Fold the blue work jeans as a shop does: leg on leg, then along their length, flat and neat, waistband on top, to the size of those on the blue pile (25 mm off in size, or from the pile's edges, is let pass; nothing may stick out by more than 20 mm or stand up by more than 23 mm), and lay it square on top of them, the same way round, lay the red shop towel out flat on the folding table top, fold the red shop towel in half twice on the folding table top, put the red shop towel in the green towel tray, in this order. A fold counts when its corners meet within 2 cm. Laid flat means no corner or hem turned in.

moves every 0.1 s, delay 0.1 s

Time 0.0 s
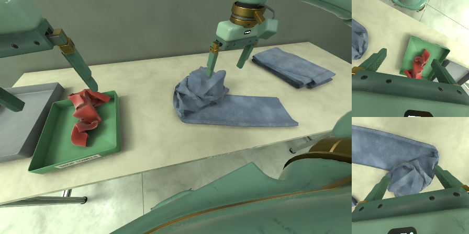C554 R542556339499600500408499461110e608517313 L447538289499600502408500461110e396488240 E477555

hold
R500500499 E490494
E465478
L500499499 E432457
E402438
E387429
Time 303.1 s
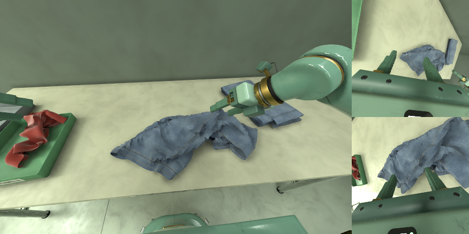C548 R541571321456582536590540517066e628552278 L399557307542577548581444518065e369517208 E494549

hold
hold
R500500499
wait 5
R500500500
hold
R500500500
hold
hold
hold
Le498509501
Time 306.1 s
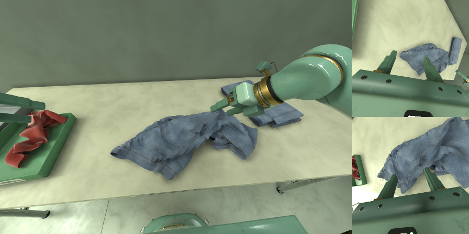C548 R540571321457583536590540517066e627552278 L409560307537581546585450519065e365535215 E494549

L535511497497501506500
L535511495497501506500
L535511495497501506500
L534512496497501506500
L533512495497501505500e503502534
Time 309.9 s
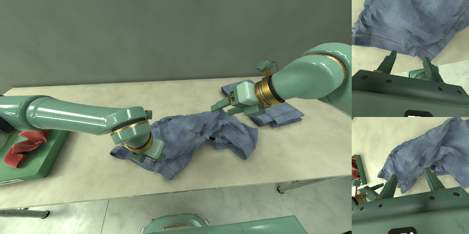C548 R541570320457583536590540517066e627552278 L482605293503600509594500466065e407546292 E494549

L504523494497500501500
L505523494497500501496
L506523494497500501500
L506521496498500500500
L503518498499500500500
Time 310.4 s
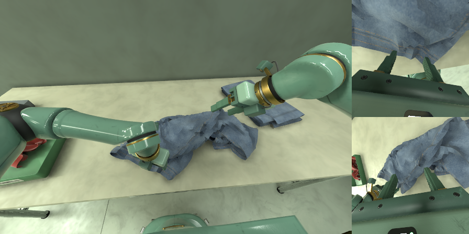C548 R540571320457583536590540517066e627552278 L485618290502600503594500466065e411554292 E494549

L501515498
L500513499
L500512499
L500510499
L500507499
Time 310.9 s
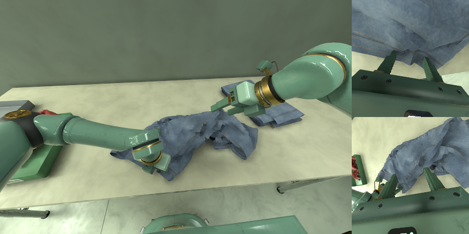C548 R540570320457583536590540517066e627552278 L485625290502600503594499466065e411559292 E494549

L501504499
L501503499
hold
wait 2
L499503500500500500493
L499504500500500501490
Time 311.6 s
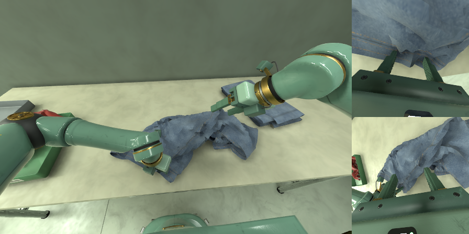C548 R540571321457583536590540517066e627552278 L486625290502600503594499466058e411559291 E494549

L499504500499500501490
hold
hold
L499504500500500501490
L499504500500500501490
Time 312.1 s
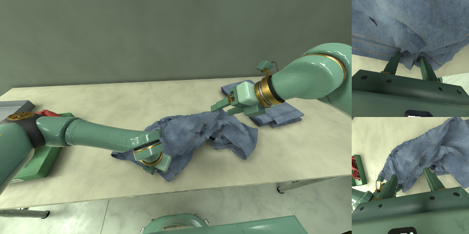C548 R540571321457583536590540517066e627552278 L486626290502600502594499465039e412559292 E494549

L499504500500500500492
hold
L498504499500500501490
hold
L499504499500499501490
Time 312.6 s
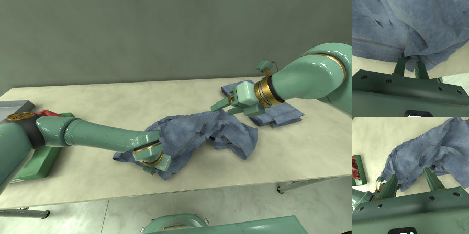C548 R540571321457583536590540517066e627552278 L486625290502600503594499465022e411559292 E494549

L499504499500499501490
L498504500500500501494
hold
hold
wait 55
R500500500502497500500 L498492501500497500500
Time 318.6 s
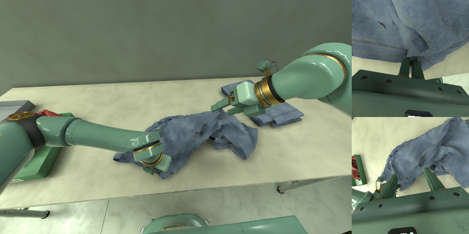C548 R540570321457582536590540517066e627552278 L486625290502600503594499465007e411559292 E494549

R499501500504495500500 L498480503500494500500
R499500500506494499500 L499471506500493499500
R500500500506493499500 L500469507501492499500
R500500500505493499500 L500470507501492500500
R499501500505494500500 L500472507500493500500
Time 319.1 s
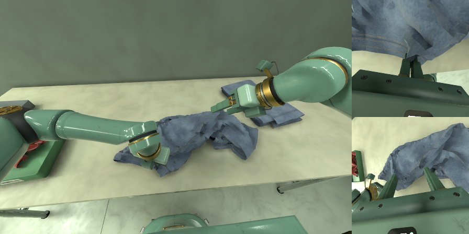C548 R540571321454580538588537529066e629552276 L486613293503600504597498476005e410552293 E494549

R499501500505494500500 L499473507500493499500
R499500500505493500500 L498473508501493499500
R499499500505493499500 L497472507501492500500
R499500500505493499500 L497471507501492499500
R499501500505494500500 L498469507501490498500
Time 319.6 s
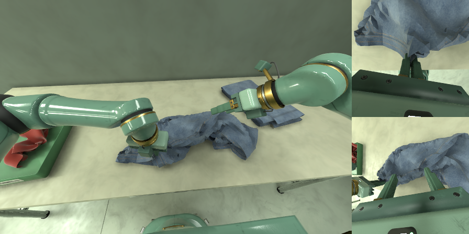C548 R540571321450577540584533543066e631552273 L485599297503600506599497490005e408544293 E494549

R499501500506494500500 L497469508501488498500
R500501499506493499500 L497470509502487498500
R500501499505493499500 L497471510502487498500
R499501500505494500500 L498471510501487498500
R500501500505494500500 L500471510501487498500
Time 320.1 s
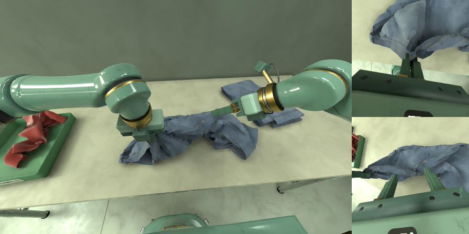C548 R540572321445573541578527556066e632552269 L484583302506599510599493512005e407536293 E494549

R500502499505493500500 L500471510502487498500
R499501499505494500500 L498471511502487498500
R499502499505494501500 L497472510502487498500
R499502499506494502500 L497474509502487498500
R500502499506494503500 L497474508502487498500
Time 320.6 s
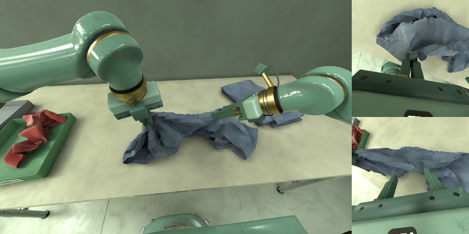C548 R540573321440569541571522567066e635551265 L483568308507599514593489535005e407528292 E494549

R500502498505494503500 L497473508502487498500
R501504498505494502500 L496472508502487498500
R501505498506494502500 L496472509502487498500
R501505498505494502500 L497473508502486497500
R501505498505494502500 L498473508503486496500
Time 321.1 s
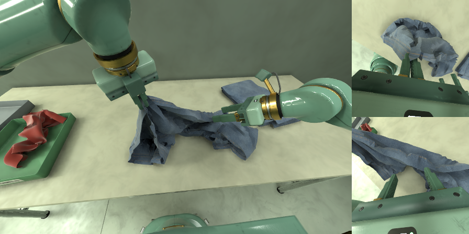C548 R540575321433562540562518576066e637548260 L481554314507598519581484556005e407520291 E494549

R501505497505494503500 L497473508504486495500
R501506496505494503500 L497473508504486495500
R502507496506494502500 L498474507503486495500
R502507496506494502500 L499474506503485495500
R502508496505494502500 L499474506504485495500e504490499
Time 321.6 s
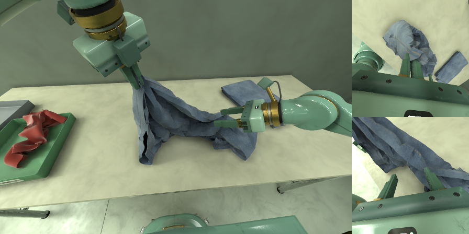C548 R541579319426555538552512584066e639545255 L479540319510596526562473574005e408514289 E494549

R502508496505494503500 L497474506504486495500
R502508496505494503500 L496474506503486495500
R502509496506494502500 L495473506503485495500
R503510496506494502500 L495473505504485495500
R504510495505494502500 L495473504504486495500
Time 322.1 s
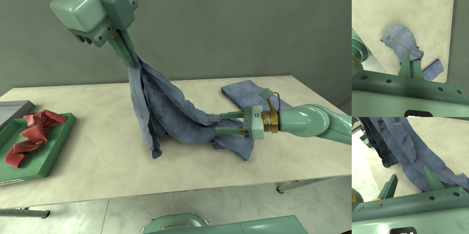C548 R542584318419548534542506591066e639544253 L477526323510593534537464586005e408509287 E494549

R504509495505494502500 L494473503504486495500
R504508496505495502500 L495476502503487496500
R502505497504497501500 L497484501502491498500
hold
hold
